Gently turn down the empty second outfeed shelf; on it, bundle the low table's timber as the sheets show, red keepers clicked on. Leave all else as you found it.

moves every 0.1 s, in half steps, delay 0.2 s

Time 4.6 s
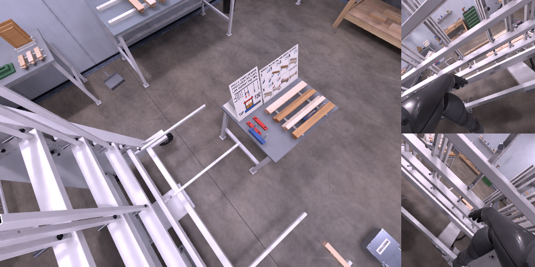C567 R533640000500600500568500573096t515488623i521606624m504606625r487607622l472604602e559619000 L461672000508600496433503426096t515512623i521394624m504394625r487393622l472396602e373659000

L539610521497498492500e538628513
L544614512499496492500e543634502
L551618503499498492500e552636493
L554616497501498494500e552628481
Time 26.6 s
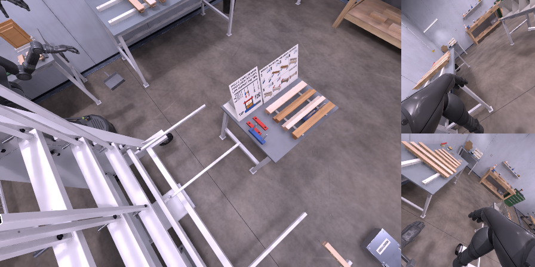C567 R225639508500600500583500556096t515488623i521606624m504606625r487607622l472604602e232619425 L211751540521597514420525446096t515512623i521394624m504394625r487393622l472396602e117749500

B518499499
B521499499
B524498499
B527498499
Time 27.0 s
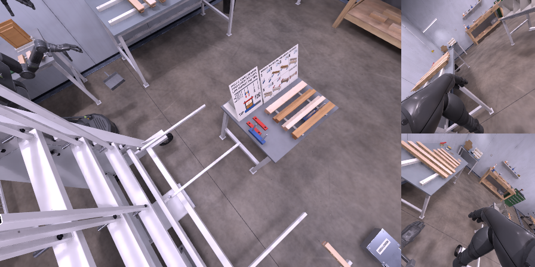C567 R232640512500600500583500556096t515488623i521606624m504606625r487607622l472604602e240619429 L219751544521597514420525446096t515512623i521394624m504394625r487393622l472396602e124749505

B529498499
B532498498
B535498498
B537497498
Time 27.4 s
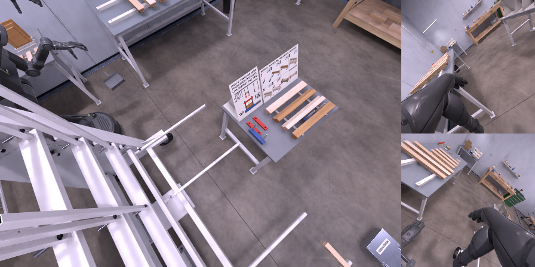C567 R242640517500600500583500556096t515488623i521606624m504606625r487607622l472604602e247619433 L228751549521597514419525446096t515512623i521394624m504394625r487393622l472396602e132749509

B540497498
B542497498
B544497498
B547497498
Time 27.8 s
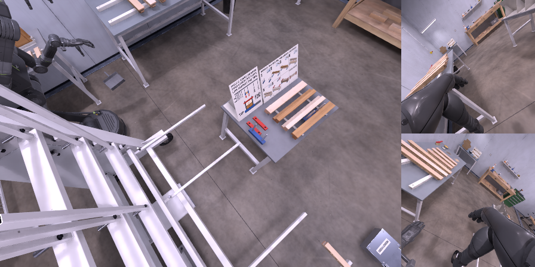C567 R256640525500600500583500555096t515488623i521606624m504606625r487607622l472604602e261619441 L242751557521597514419525447096t515512623i521394624m504394625r487393622l472396602e146749517

B549497498
B551497498
B553496498
B555496497
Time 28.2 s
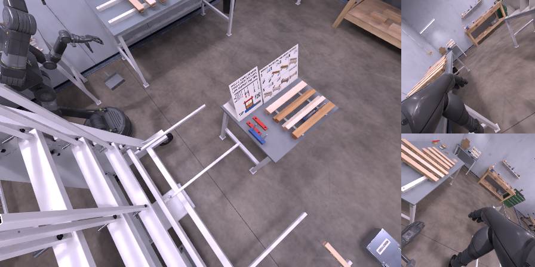C567 R276640535500600500584500555096t515488623i521606624m504606625r487607622l472604602e282619452 L263751568521597513419525447096t515512623i521394624m504394625r487393622l472396602e168749529

B557496497
B559496497
B559496497
B561496497
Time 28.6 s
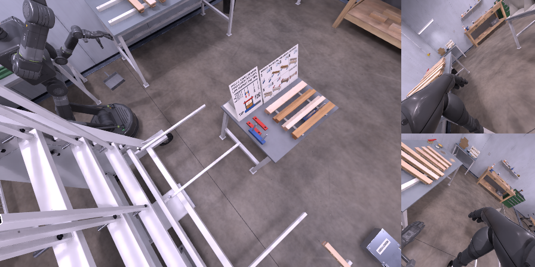C567 R298640546500600500584500554096t515488623i521606624m504606625r487607622l472604602e303619463 L285751579521597513418525448096t515512623i521394624m504394625r487393622l472396602e189749541

B562496497
B564495497
B565495497
B566495497
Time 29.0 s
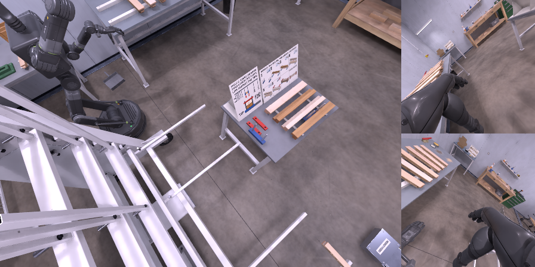C567 R321640558500600500585500553096t515488623i521606624m504606625r487607622l472604602e326619475 L309751591521597513418525449096t515512623i521394624m504394625r487393622l472396602e213749554

B568495497
B569495497
B569496497
B570496497
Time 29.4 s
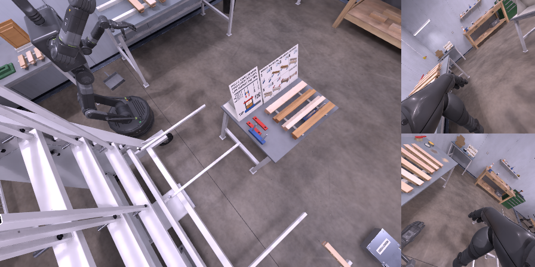C567 R347640571500600500585500553096t515488623i521606624m504606625r487607622l472604602e351619488 L335751604521597513417525449096t515512623i521394624m504394625r487393622l472396602e239749568

B571495497
B570495497
B572495496
B572495496
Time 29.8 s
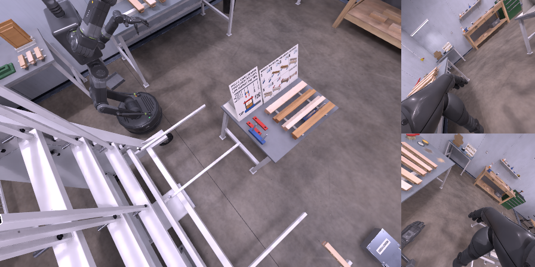C567 R374640584500600500585500552096t515488623i521606624m504606625r487607622l472604602e377619501 L361752617521597513417525450096t515512623i521394624m504394625r487393622l472396602e265749582

B572495497
B571495497
B571495497
B570495497
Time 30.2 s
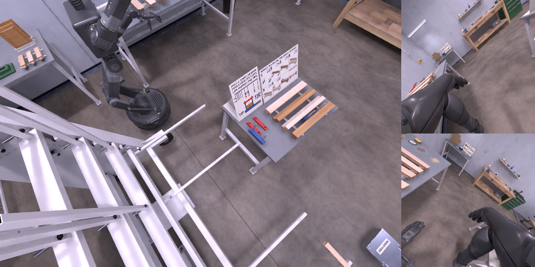C567 R401640597500600500586501551096t515488623i521606624m504606625r487607622l472604602e404619513 L389752630521597512416525451096t515512623i521394624m504394625r487393622l472396602e293749596

B570495497
B571495496
B569495496
B568495497
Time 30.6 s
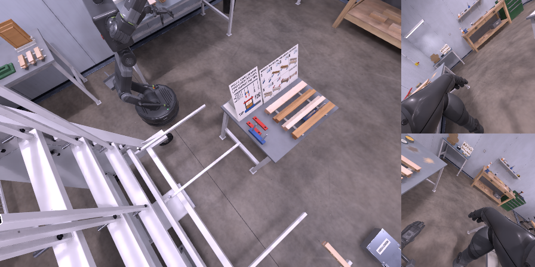C567 R428640609500600500586500550096t515488623i521606624m504606625r487607622l472604602e430619526 L417751642522597512416525452096t515512623i521394624m504394625r487393622l472396602e320749609

B568495497
B566495497
B565496497
B563496497
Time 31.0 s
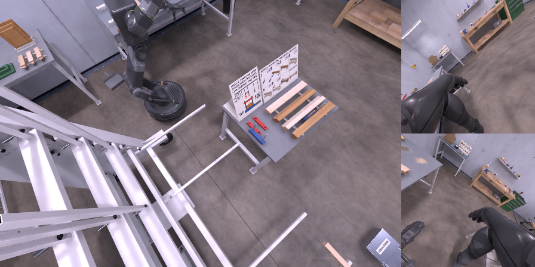C567 R455640621500600500587501549096t515488623i521606624m504606625r487607622l472604602e455619537 L444752654522597512416525453096t515512623i521394624m504394625r487393622l472396602e346749622

B561496497
B560495497
B559496498
B558496498
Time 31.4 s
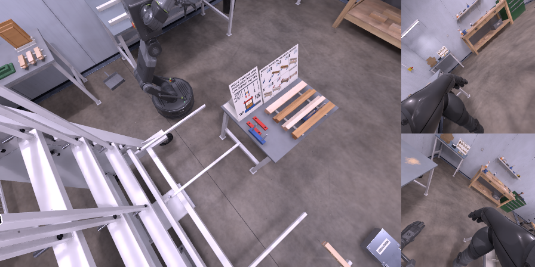C567 R476640630500600500587501549096t515488623i521606624m504606625r487607622l472604602e473619545 L465752663522597512415525453096t515512623i521394624m504394625r487393622l472396602e364749630

B556496497
B553496497
B552497498
B549497498
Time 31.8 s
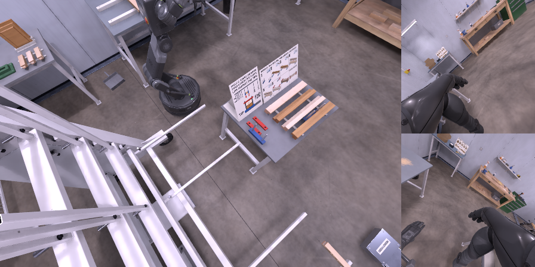C567 R501640641499600500588501548096t515488623i521606624m504606625r487607622l472604602e500619557 L490752674522597512415525454096t515512623i521394624m504394625r487393622l472396602e392749643

B547497498
B545497498
B543497498
B540497498
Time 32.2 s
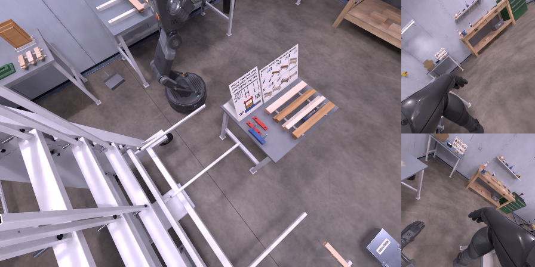C567 R519640649500600500588500548096t515488623i521606624m504606625r487607622l472604602e518619565 L509752682522597511415525454096t515512623i521394624m504394625r487393622l472396602e411749652

B538497498
B535497498
B533498498
B530498499
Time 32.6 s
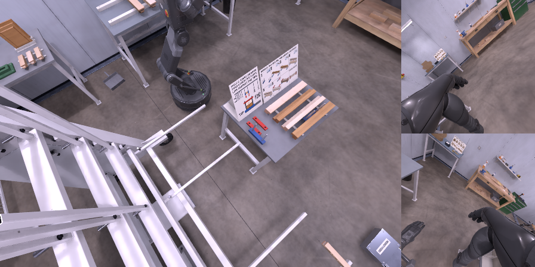C567 R533640654500600500588501547096t515488623i521606624m504606625r487607622l472604602e529619570 L523752688522597511414525455096t515512623i521394624m504394625r487393622l472396602e422749657

B528498499
B525498499
B522499499
B520499499
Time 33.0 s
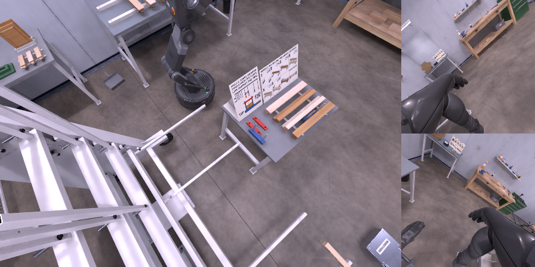C567 R545640659500600500588501547096t515488623i521606624m504606625r487607622l472604602e541619575 L534752692522597511414525455096t515512623i521394624m504394625r487393622l472396602e435749662

B517499499
B513499499
B510499500
B508499500
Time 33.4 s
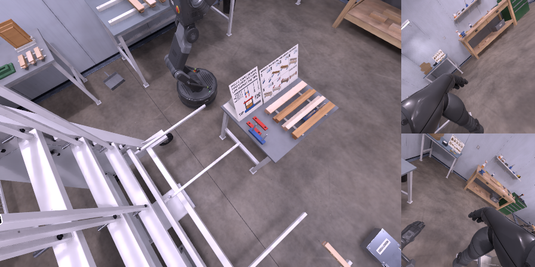C567 R553640662499600500589501546096t515488623i521606624m504606625r487607622l472604602e550619579 L543752696522597511414525455096t515512623i521394624m504394625r487393622l472396602e444749667

B505500500
hold
hold
hold
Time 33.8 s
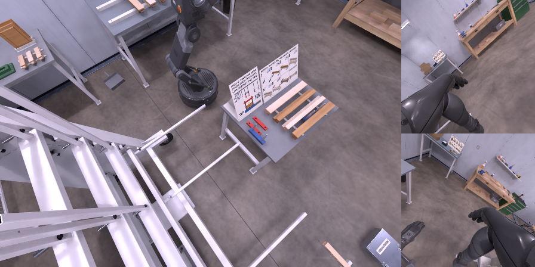C567 R555640663500600500589501546096t515488623i521606624m504606625r487607622l472604602e552619579 L545752697522597511414525455096t515512623i521394624m504394625r487393622l472396602e446749668

hold
hold
hold
hold
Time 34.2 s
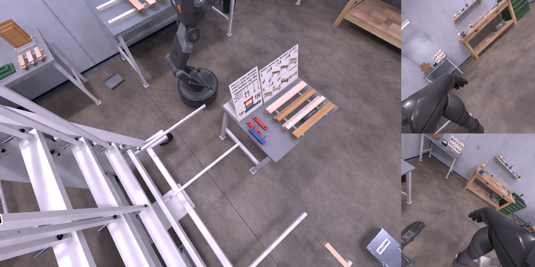C567 R554640663500600500589500546096t515488623i521606624m504606625r487607622l472604602e552619580 L544752697522597511414525455096t515512623i521394624m504394625r487393622l472396602e446749668

R496502501503498504500
R489510508505496507500
R482520516510494513500
R475530525513492519500
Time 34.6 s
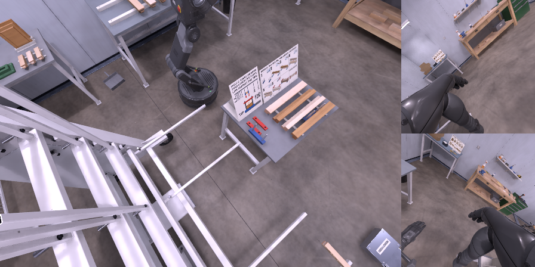C567 R554640663498600501588501547096t515488623i521606624m504606625r487607622l472604602e553619580 L544752697522597511414525455096t515512623i521394624m504394625r487393622l472396602e446749668

R468536530516490526500
R456540536521488534500e527540503
R445540540526486543500e531546502
R433540539527486551500e534558502
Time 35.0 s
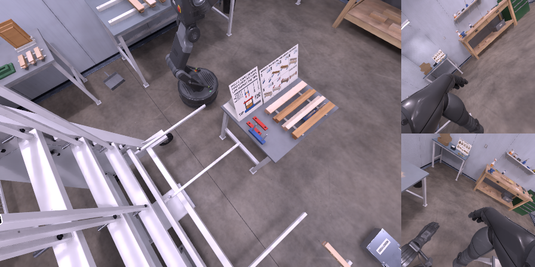C567 R547647671481598511584510554096t515488623i521606624m504606625r487607622l472604602e557626581 L544752697522597511414525455096t515512623i521394624m504394625r487393622l472396602e446749668

R424534536530488559500e537568503
R416524533531490569500e538578499
R413510528532492576500e538586495
R412494518531492585500e534594498
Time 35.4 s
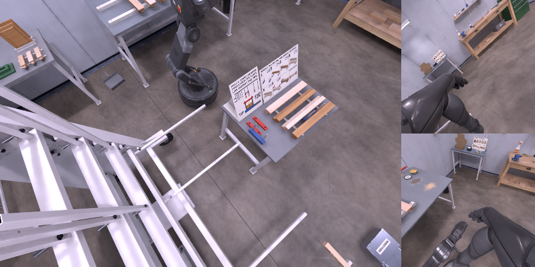C567 R531654679445580525571528564096t515488623i521606624m504606625r487607622l472604602e564638581 L544752697522597511414525455096t515512623i521394624m504394625r487393622l472396602e446749668

R416476507530496593500e531606494
R429458497529498601500e527614490
R446440485526500609500e522620485
R473424475522500618500e512622484
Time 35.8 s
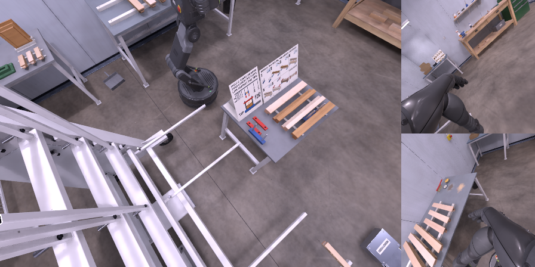C567 R516650683414537534549547573096t515488623i521606624m504606625r487607622l472604602e569652580 L544752697522597511414525455096t515512623i521394624m504394625r487393622l472396602e446749668

R504410465517500629500e504624481
R539400461511500644500
R581400457504498653500
R623418456501492659500
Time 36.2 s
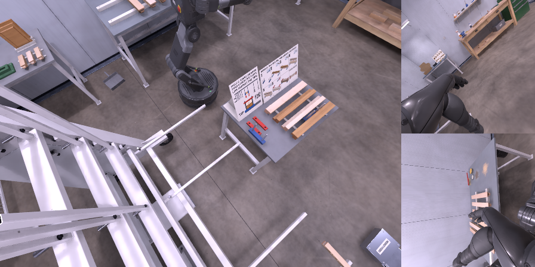C567 R513629677422448534497558581096t515488623i521606624m504606625r487607622l472604602e571681576 L544752697522597511414525455096t515512623i521394624m504394625r487393622l472396602e446749668

R661450453499488663500
R683492452501484661500
R695536448503484661500
R695582446505484661500
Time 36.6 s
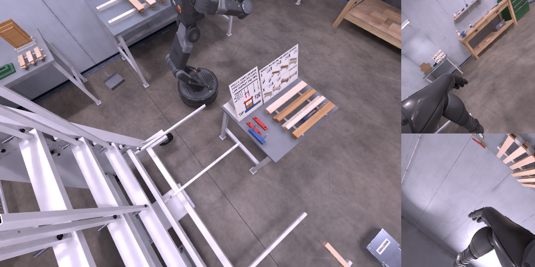C567 R545616669506405532443523579096t515488623i521606624m504606625r487607622l472604602e566703572 L544752697522597511414525455096t515512623i521394624m504394625r487393622l472396602e446749668

R684624446506484656500e437602468
R660660445512488650500e431596467
R636690442516492649500e425590463
R603706438519496643500e419582464
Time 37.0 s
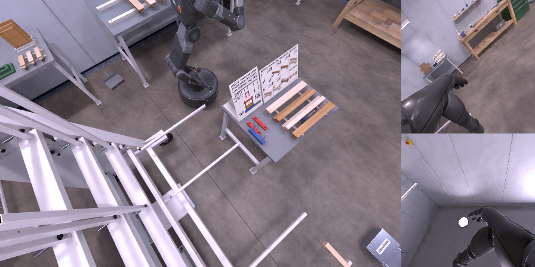C567 R584640658583455534446456572096t515488623i521606624m504606625r487607622l472604602e554723566 L544752696522597511414525455096t515512623i521394624m504394625r487393622l472396602e446749668

R572710436519500633500e418572462
R542706434520506622500e418564462
R517696433521512612500e422554462
R499684432519518602500e425546463
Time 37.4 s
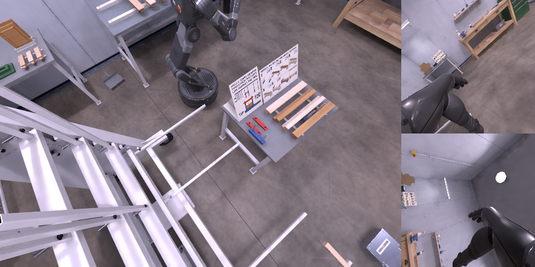C567 R600683646588533534505422562096t515488623i521606624m504606625r487607622l472604602e539737558 L544751696522597511414525455096t515512623i521394624m504394625r487393622l472396602e446749668

R487672429514520593500e431538463
R478656428509522582500e438528460
R476650422500522575500e450518454
R479640414490522564500e463510446
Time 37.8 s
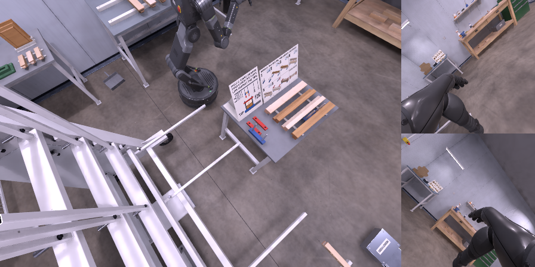C567 R598716634560573533554433551096t515488623i521606624m504606625r487607622l472604602e528744552 L544752696522597511414525455096t515512623i521394624m504394625r487393622l472396602e446749668

R484624411482518551500e478504442
R492598420478512535500e491498447
R498568438481508523500e499494460
R500544456484504514500
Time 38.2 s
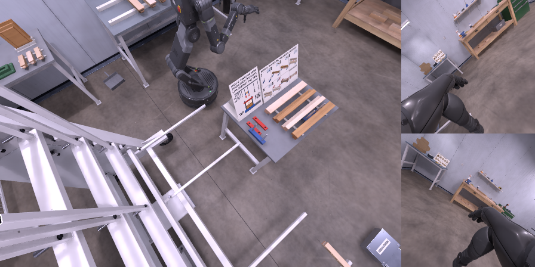C567 R593743617530593521582463544096t515488623i521606624m504606625r487607622l472604602e520746542 L544752696522597511414525455096t515512623i521394624m504394625r487393622l472396602e446749668

R500524472489502509500
R500510488
R499502496
hold
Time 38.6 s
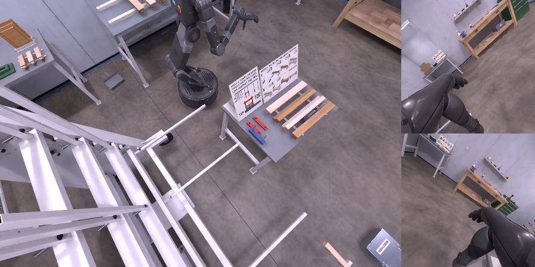C567 R592751609522597512586475545096t515488623i521606624m504606625r487607622l472604602e519745535 L544751696522597511414525455096t515512623i521394624m504394625r487393622l472396602e446749668

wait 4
R500498502
hold
hold
R500498500
hold
hold
B502500499
B505501497
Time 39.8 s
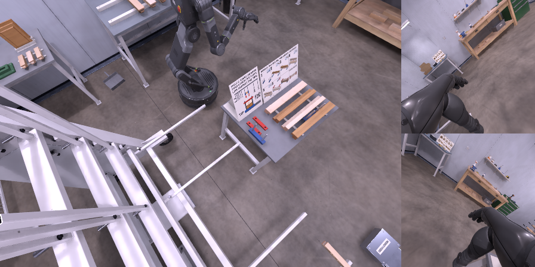C567 R592752609522597511586476545096t515488623i521606624m504606625r487607622l472604602e520745535 L544751696522597511414525455096t515512623i521394624m504394625r487393622l472396602e446749668

B509502495
B512503493
B516503491
B519504489
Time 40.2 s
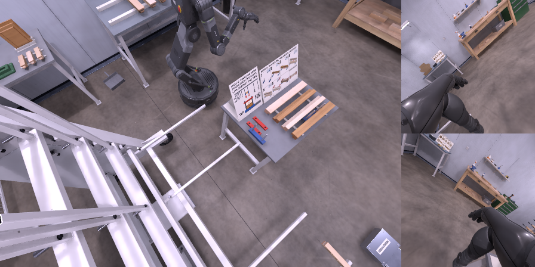C567 R594751609522597511586475544096t515488623i521606624m504606625r487607622l472604602e521745536 L546751697522597511414525456096t515512623i521394624m504394625r487393622l472396602e448749669

B522504488
B525505486
B528506484
B531506482
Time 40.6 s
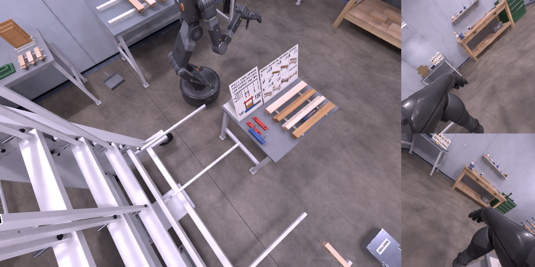C567 R600751610522597511587475542096t515488623i521606624m504606625r487607622l472604602e525745539 L555751699523597511412525459096t515512623i521394624m504394625r487393622l472396602e456749674

B535507480
R502500502 B537507479
B540508477
B543508476
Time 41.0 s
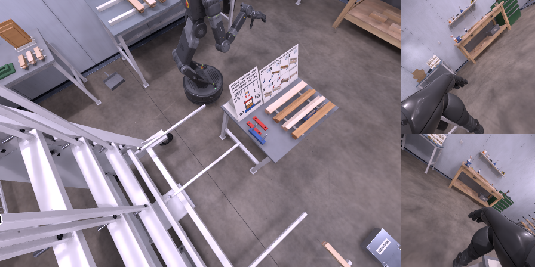C567 R612751611523597509590475537096t515488623i521606624m504606625r487607622l472604602e534745546 L573751703523597509410525464096t515512623i521394624m504394625r487393622l472396602e475749685

B547509474
B549509472
B551509471
B553509470
